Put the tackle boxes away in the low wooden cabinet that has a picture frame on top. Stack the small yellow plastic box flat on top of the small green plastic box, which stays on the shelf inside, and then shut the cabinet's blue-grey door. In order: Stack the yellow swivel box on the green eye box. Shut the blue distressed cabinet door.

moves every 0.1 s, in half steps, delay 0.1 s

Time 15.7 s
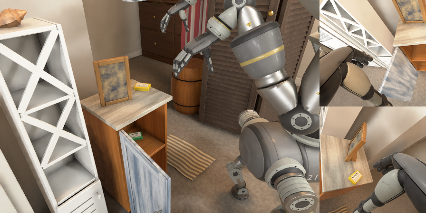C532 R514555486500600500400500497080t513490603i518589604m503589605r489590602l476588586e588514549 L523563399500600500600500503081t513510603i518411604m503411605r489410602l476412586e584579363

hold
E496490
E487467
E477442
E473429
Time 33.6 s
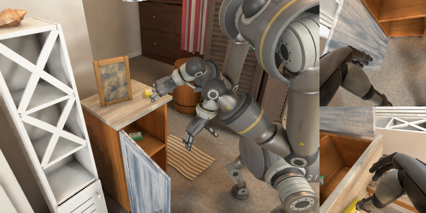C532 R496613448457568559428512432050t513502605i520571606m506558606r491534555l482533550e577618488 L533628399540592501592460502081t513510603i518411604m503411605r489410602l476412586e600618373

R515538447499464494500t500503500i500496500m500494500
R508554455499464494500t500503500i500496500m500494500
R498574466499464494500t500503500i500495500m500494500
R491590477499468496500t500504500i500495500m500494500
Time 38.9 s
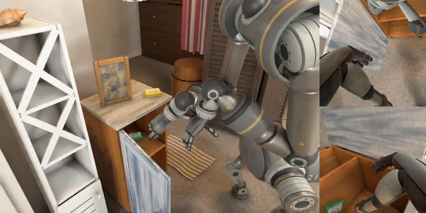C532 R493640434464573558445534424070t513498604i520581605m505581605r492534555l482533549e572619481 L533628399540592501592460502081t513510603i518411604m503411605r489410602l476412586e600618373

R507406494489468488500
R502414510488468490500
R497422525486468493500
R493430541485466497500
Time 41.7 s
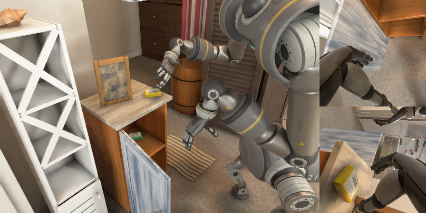C532 R494612479428567481525500403070t513498604i520581605m505581605r492534555l483533550e591595525 L533628399540592501592460502081t513510603i518411604m503411605r489410602l476412586e600618373

R493544497
R496536499
R498528500
R500516500
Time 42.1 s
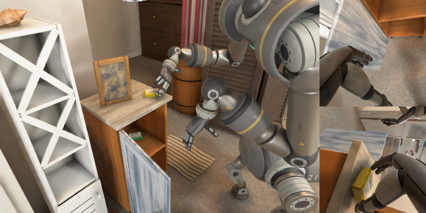C532 R493621479428567481526500403070t513498604i520581605m505581605r492534555l483533550e591597523 L533628399540592501592460502081t513510603i518411604m503411605r489410602l476412586e600618373

hold
hold
Rt500502500i501498500m500499500
Rt500505500i501494500m500495500
Rt500505500
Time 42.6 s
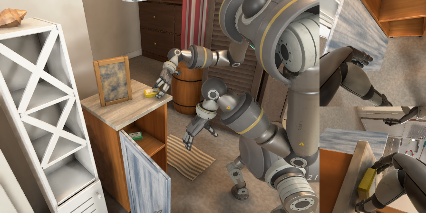C532 R493622478428567480526499403067t513500605i519580605m505579605r492534555l483533550e592598522 L533628399540592501592460502081t513510603i518411604m503411605r489410602l476412586e600618373

Rt500505500i501493501m500495500
Rt500505500i501493501m500495500
Rt500505500m500495500
Rt500505500m500495500
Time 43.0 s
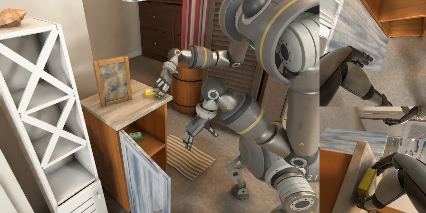C532 R493622478428567480526499403056t513506605i518576605m505572605r492534555l483533550e592598522 L533628399540592501592460502081t513510603i518411604m503411605r489410602l476412586e600618373

Rt500504500m500495500
Rt500504500m500495500
Rt499500500m500499500
Ri502501500
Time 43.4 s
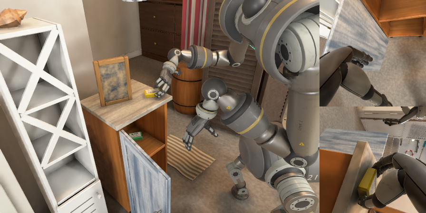C532 R493622478428567480526499403051t513508605i518576605m505569606r492534555l483533550e592598522 L533628399540592501592460502081t513510603i518411604m503411605r489410602l476412586e600618373

Rt500509499i501496500m500495499r500500499l500500499
Rt501519498i501491500m500490498r500500497l500500498
Rt502525496i501487500m500487497
Rl500500498
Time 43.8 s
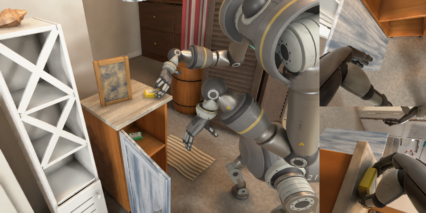C532 R493622478428567480526499403045t513513605i518571605m505570606r492534553l482533548e592598522 L533628399540592501592460502081t513510603i518411604m503411605r489410602l476412586e600618373

Rt501523494i501490499m500482495r500500498l500500498
Rr500500498
Rr500500498l501500498
Rt501523495r500500498
R498502502
R498490502r500500498l500500498
R500478502
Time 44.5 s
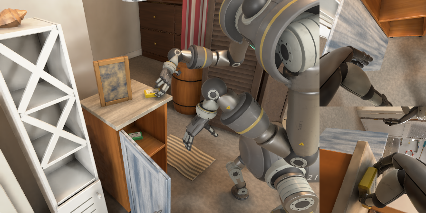C532 R493621478428567480526499403044t513512604i519570605m505569605r492534550l483533545e591597523 L533628399540592501592460502081t513510603i518411604m503411605r489410602l476412586e600618373

R500466500
R500464500
R500478500i499492500r499501499l500501499
R500492500
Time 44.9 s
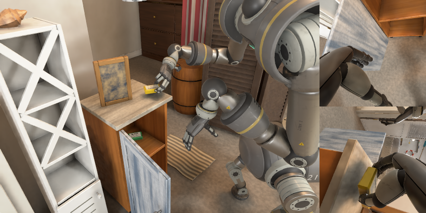C532 R492615479428567481526500403044t514512604i519570605m505569605r492534548l482533544e590596525 L533628399540592501592460502081t513510603i518411604m503411605r489410602l476412586e600618373

hold
hold
Rt501524495r500501499l500501500
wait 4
R496492480502504498500
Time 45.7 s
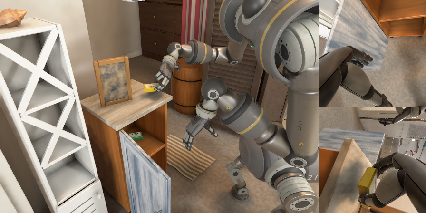C532 R492614479428567481526500403044t514512604i519570605m505569605r491535547l482535543e590595525 L533628399540592501592460502081t513510603i518411604m503411605r489410602l476412586e600618373

R490486457505508493500
R490482435506512488500e457516491
R490482418506516488500e448528477
R493484405506518488500e440538460
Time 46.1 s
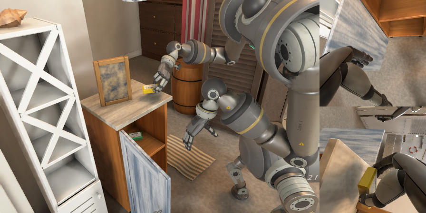C532 R491612468432572488519502402044t514512604i519570605m505569605r491535547l482535543e582599523 L533628399540592501592460502081t513510603i518411604m503411605r489410602l476412586e600618373

R498486398508520488500e436548441
R503492395508522490500e439554421
R505500394507524492500e450556405
R510510397507526492500e466554393
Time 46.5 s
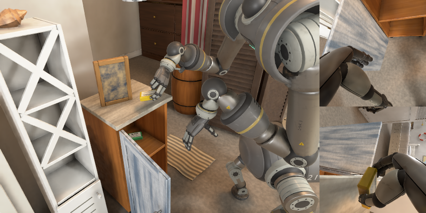C532 R491610446437577502504506400044t514512604i519570605m505569605r491535547l482535543e569610507 L533628399540592501592460502081t513510603i518411604m503411605r489410602l476412586e600618373

R510522399507528494500e485546387
R508538408508530498500e508538390
R505558421508532500500
R498578445507532503500e530516442
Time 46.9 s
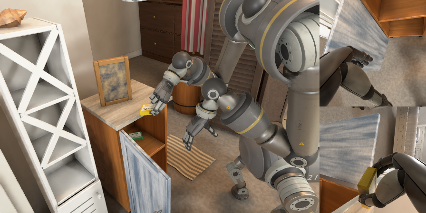C532 R492616426442579520482512402044t514512604i519570605m505569605r491535547l482535543e569619483 L533628399540592501592460502081t513510603i518411604m503411605r489410602l476412586e600618373

R487590470506532507500e526506478
R481598496506530509500e527502492
R477596515504528507500e514500509
R470594531504526507500e509498512
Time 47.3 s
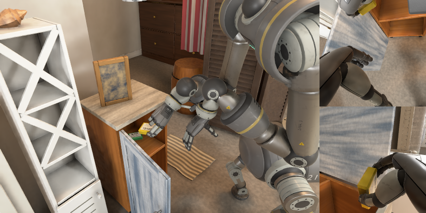C532 R490636421446576537459515410044t514512604i519570605m505569605r491535547l482535543e574619480 L533628399540592501592460502081t513510603i518411604m503411605r489410602l476412586e600618373

R466592540502524508500e513500501
R465586547502524508500e515502493
R463580553502524508500e498500502 L500500500
R462574560500526508500e484498512
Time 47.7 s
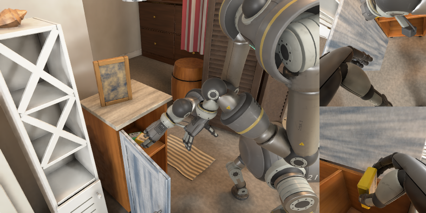C532 R481657432450572549441513421044t514512604i519570605m505569605r491535547l482535543e575619480 L533628399540592501592460502081t513510603i518411604m503411605r489410602l476412586e600618373

R459568566500526508500e486500501
R460564568500528508500e482498500
R460560570499528506500e472498504
R461550574499528506500e475498497
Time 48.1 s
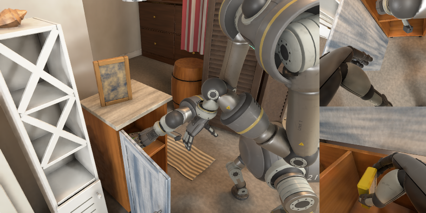C532 R474670445456569558426509433044t514512604i519570605m505569605r491535547l482535543e570619481 L533628399540592501592460502081t513510603i518411604m503411605r489410602l476412586e600618373

R469542571497528507500e475498499
R476530559497524505500e473496508
R481522545498518502500e477496507
R489510523500510502500t500524494m500483496r500501500
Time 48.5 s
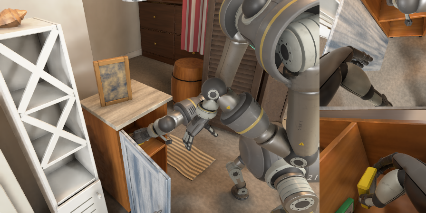C532 R468678460466569564415506448044t514512604i519570605m505569605r491535547l482535543e565618482 L533628399540592501592460502081t513510603i518411604m503411605r489410602l476412586e600618373

hold
hold
hold
R500498500e507502492
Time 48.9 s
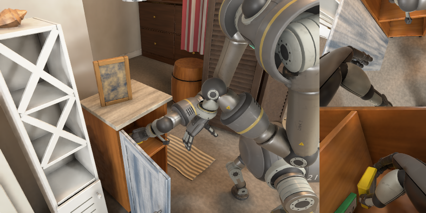C532 R467679461467568565413505451044t514512604i519570605m506569605r492536547l482535543e565618481 L533628399540592501592460502081t513510603i518411604m503411605r489410602l476412586e600618373

Re517506476
R500500500e522508462
Re523508456
Re519506459
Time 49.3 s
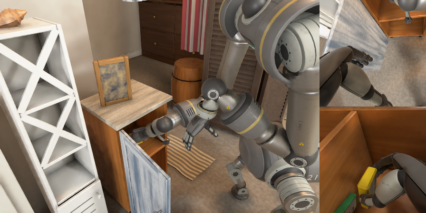C532 R467679461467568565413505450044t514512604i519570605m506569605r492536547l482535543e569620474 L533628399540592501592460502081t513510603i518411604m503411605r489410602l476412586e600618373

hold
hold
hold
R497508513500506502500e493498506
